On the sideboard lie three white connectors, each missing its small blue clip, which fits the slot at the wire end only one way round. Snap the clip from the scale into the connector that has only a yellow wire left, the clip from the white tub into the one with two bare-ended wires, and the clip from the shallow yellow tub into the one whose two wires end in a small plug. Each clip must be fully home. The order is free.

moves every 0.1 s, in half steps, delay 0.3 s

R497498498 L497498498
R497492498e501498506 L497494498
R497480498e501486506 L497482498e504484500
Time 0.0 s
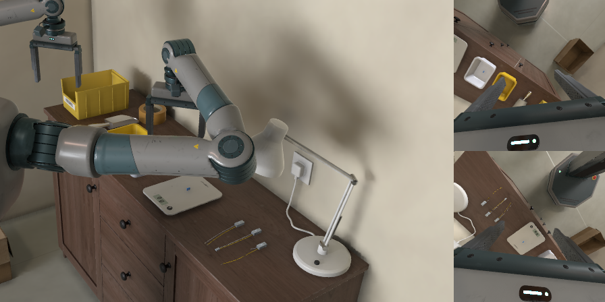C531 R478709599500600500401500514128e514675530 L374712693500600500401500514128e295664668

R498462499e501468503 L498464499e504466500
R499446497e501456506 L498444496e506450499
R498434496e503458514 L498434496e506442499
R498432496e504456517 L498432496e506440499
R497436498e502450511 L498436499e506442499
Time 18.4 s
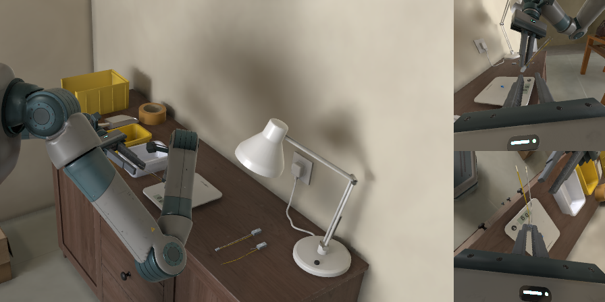C531 R472761628481585550526456586013e476743519 L448757640577521440438500421030e321729643

R458480514496510547500
R458478514495510549500
R458478514495512549500
R456478517494512546500
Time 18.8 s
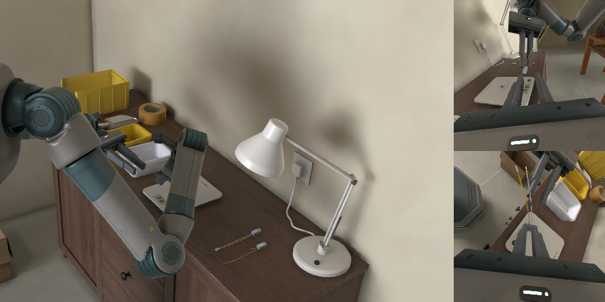C531 R466759631465580549541466585013e474745525 L448757640577520440438500421030e321730643

R455478519494512546500
R453480525495510542500
R452482527496508536500e467528533
R455486526497506527500e471526531
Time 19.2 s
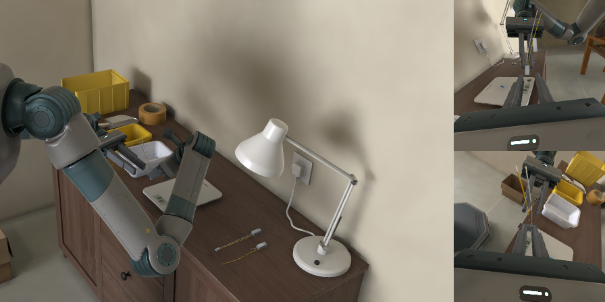C531 R458755634445568550555484582013e471749529 L448757640577521440438500421030e321729643

R462490523499506521500
R474494514
hold
hold
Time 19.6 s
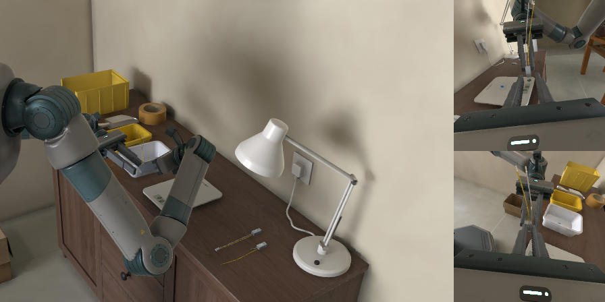C531 R451753638435557551560498580013e466753533 L448757641577521440438500421030e321729643

hold
L498496499500500500470
hold
hold
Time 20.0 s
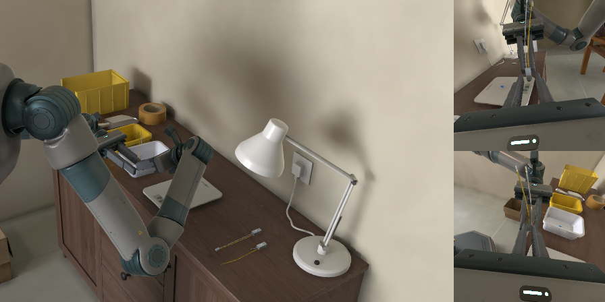C531 R449753640434554552562500579013e464755535 L448757640577521440438500421030e321730643

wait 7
R498500499498500499514
hold
hold
hold
hold
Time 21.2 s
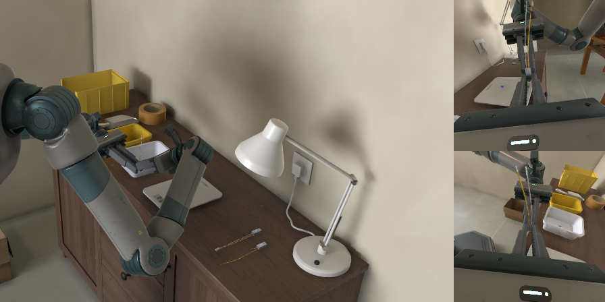C531 R449752640434554552562500579013e464755535 L448757641577521440438500421012e321729643

hold
hold
R497496498
R508498491
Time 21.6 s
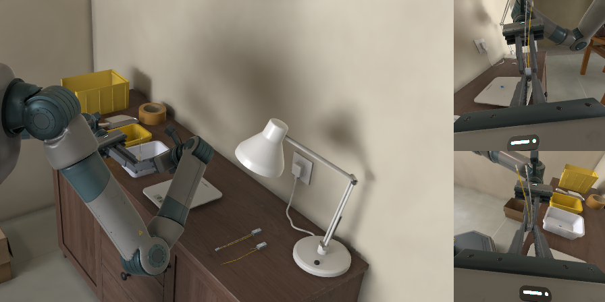C531 R449753640434554552562500579027e464755535 L448757641577520440438500421012e321729643

R526498478498500496500
R535502486494504491505 L491498499
R527506517488508485500 L478496500
R511512561480512480500 L463496503
R496516599474514474500e543478608 L451498507
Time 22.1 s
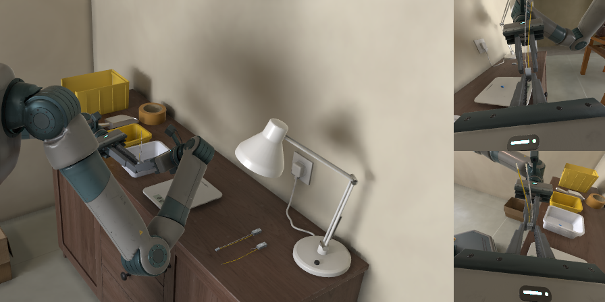C531 R450753639434555551562500579027e465754534 L448757641577521440438500421012e321729643

R486516624472516470500e537474640 L449498506
R482516633470516469500e525472658 L455498504
R481514635470518469500 L467496500
R484514634471518467500
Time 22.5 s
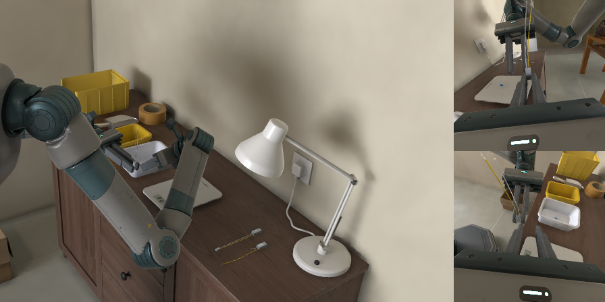C531 R454754643441564549565502576032e471751542 L445756641577521440439500421012e316730644

R483522631471518467500
R483534624473518468500
R485556602477514473500
R489578566482510479500
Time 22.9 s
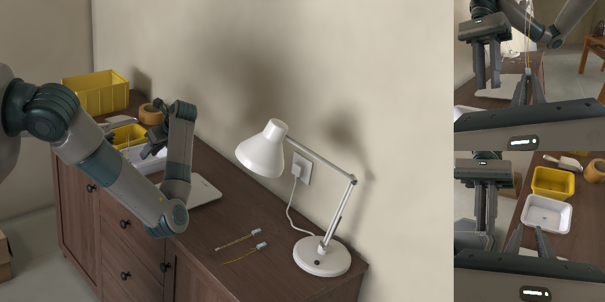C531 R451758668459582539573503568032e475746568 L438757642577521440439500421012e310731644

R494586532490506486500
R496578510495504492500
R497556501
R497530498
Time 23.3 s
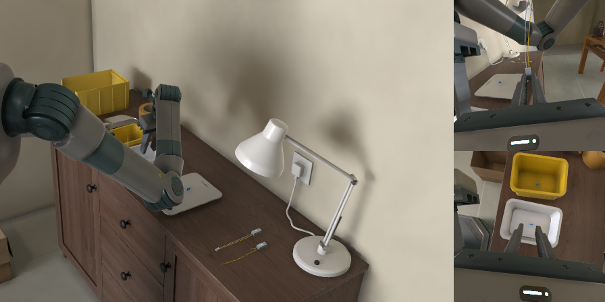C531 R449767686476593529579501562032e470741590 L438757642577520440438500421012e310731644

hold
hold
hold
R498498499
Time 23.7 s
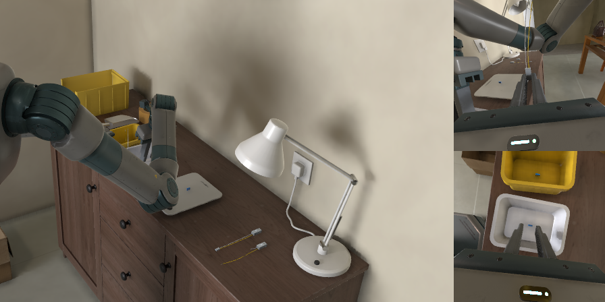C531 R449778688479594527579500561032e467743590 L438757642577521440438500421012e310731644

R498498499500500500492
R498502499
R497506501
R499508502
R498510503
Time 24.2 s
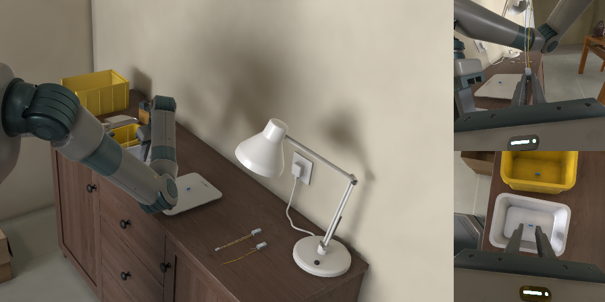C531 R449778688479594527580500561028e466744589 L438757642577521440438500421012e310731644

R499510502
R498510503
R499510502
R498510503
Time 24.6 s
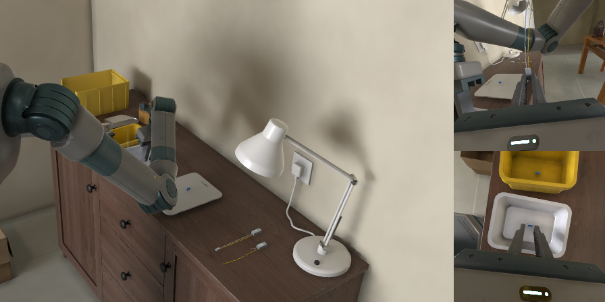C531 R449780688479594527580500561024e466744589 L438757642577521440438500421012e310731644

R497508501
hold
R497504498
hold
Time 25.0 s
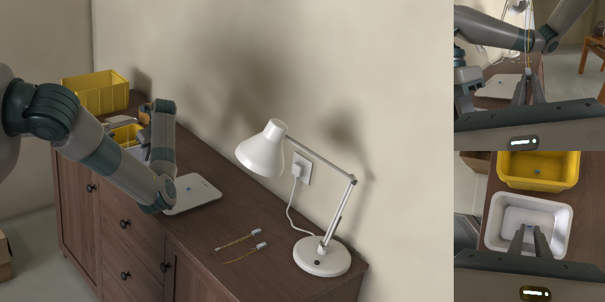C531 R449782689479594527580500561024e465744590 L438757642577521440438500421012e310731644

R498504499
R498502499
R498504499
R498498499
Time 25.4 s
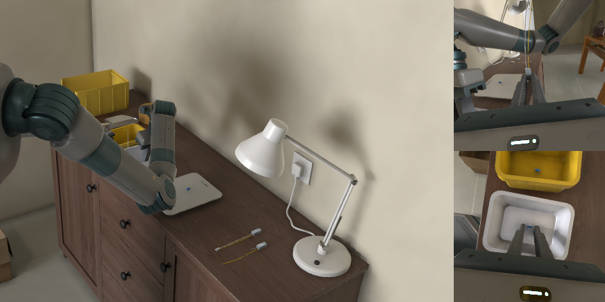C531 R449783689479594527580500561024e465745589 L438757642577521440438500421012e310731644

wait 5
R498496499
hold
hold
R499496497500502500476
hold
hold
hold
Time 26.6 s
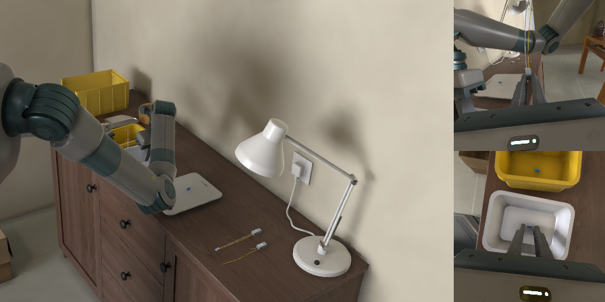C531 R449783689479594527580500561024e465745590 L438757642577521440438500421012e310731644

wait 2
R497476498501498498500
R497452498
R496420500502498501500
R498402496501496503500
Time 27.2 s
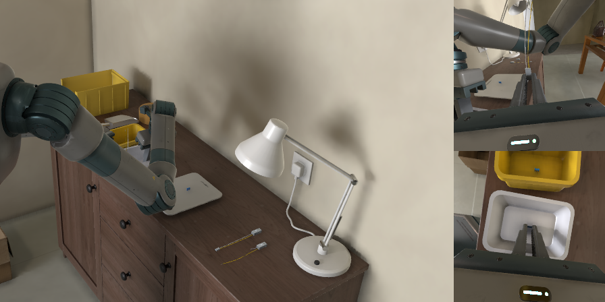C531 R449783689479594527580500560012e465745589 L438757642577521440438500421012e310731644

R504388479502494504500
R511388457504492505500
R520408423506488506500e549484460
R527432398507486507500e569482421
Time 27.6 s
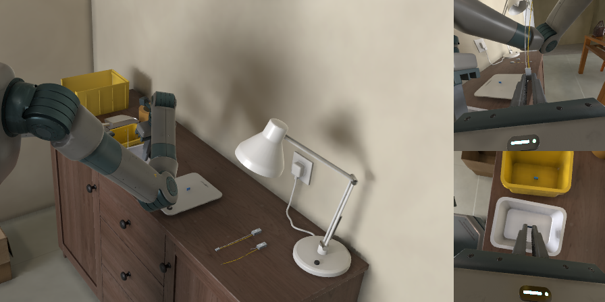C531 R449773689479594528579500561012e466742592 L438757642577521440438500421012e310731644

R532452378506486509500e584478390
R534460372506486509500e593464372
R535464370506486509500e590456363
R535464370506484509500e575458363 L499498497
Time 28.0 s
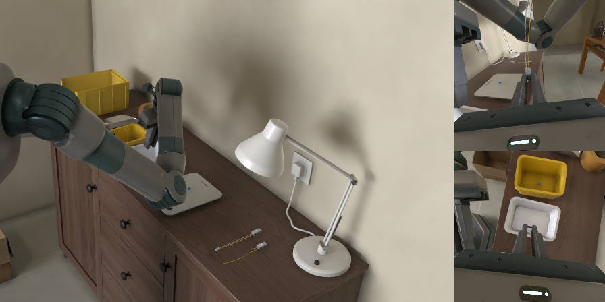C531 R452757679475592530576500565012e474739587 L438757642577521440438500421012e310732644

R532464371508484510500 L512498496
R526466372508484510500 L530498493
R511474382506486509500 L543498492
R492484398505486508500 L549498491
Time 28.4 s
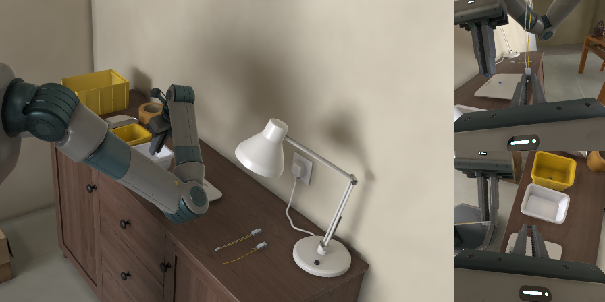C531 R458751659469589532571500571012e488733564 L438757642577521440438500421012e310731644

R469494433503488507500 L540500492
R455502467503490507500 L529498495
R449504498 L515498498
R453504515
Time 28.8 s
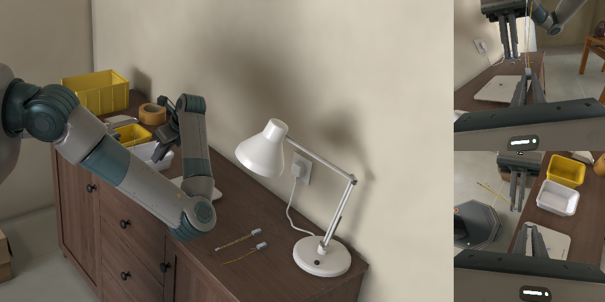C531 R461746639462586533565499576012e492731543 L444757641577520439438500421012e317730643

R461504520
R470506517
R482504510e488512516
Re492510509
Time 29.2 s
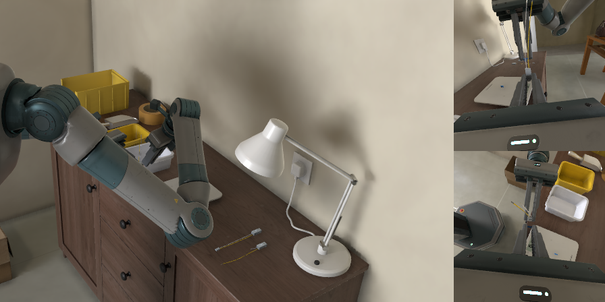C531 R455747636458585533561500579012e490733542 L448757641577520440438500421012e321730643

hold
hold
hold
hold
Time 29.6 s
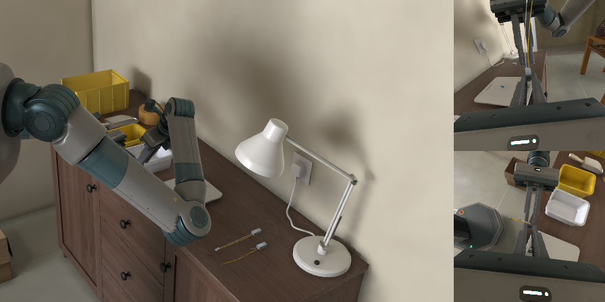C531 R450748639458584533561500579012e489735545 L448757641577521440438500421012e321729643

R498500499
R498504499
R497508501
R496508500
R496508500
R497508498501500498500
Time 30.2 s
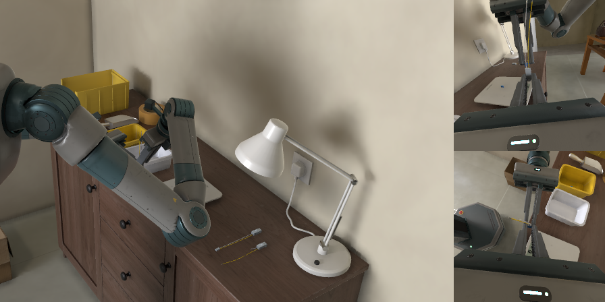C531 R450748639458584533561500579012e489735545 L448757641577521440438500421012e321730643

R497508498
R497508498
R496506500
R496506500
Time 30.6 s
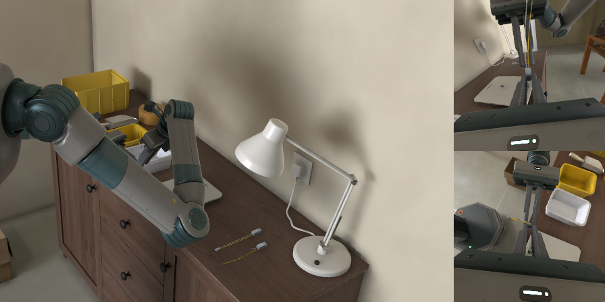C531 R450750639458584533561500579012e488736544 L448757641577521440438500421012e321730643

R496508500
R497508498
R497510498
R497512498
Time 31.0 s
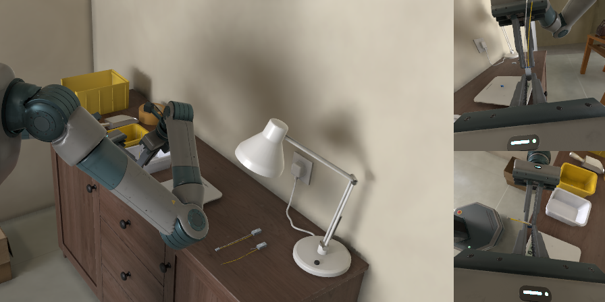C531 R450751639458584533561500579012e488736544 L448757641577521440438500421012e321730643

R496512500
R496514500
R499496497 L497496498500500500500
R499496497
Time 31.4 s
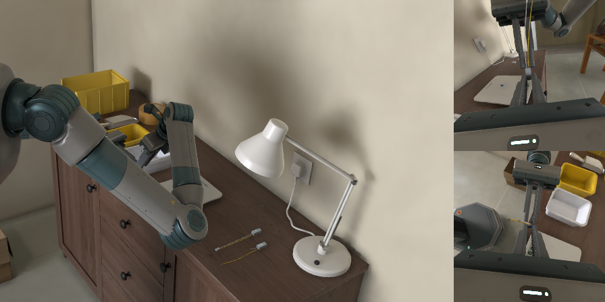C531 R450751639458584534561499579012e487737543 L448758641577522440439500421012e321729643

hold
R497500498500500500500 L497500498
hold
hold
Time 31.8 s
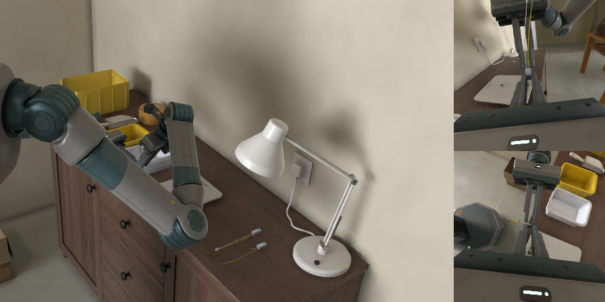C531 R450751639458584533561500579012e488736544 L448758641577523440439500421012e321729643

R499496497
R499492497501500503500
hold
hold
